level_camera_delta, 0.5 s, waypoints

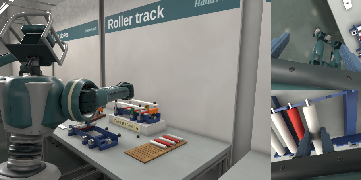R -307 386 1225, 0 100 0, 68 0 -73, 21. L -680 130 1277, 1 100 0, 100 -1 0, 110. Base. Camera 468, 0 13 99, 100 -1 0

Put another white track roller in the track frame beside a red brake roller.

R500511500500500500479 L500501499 B500500500
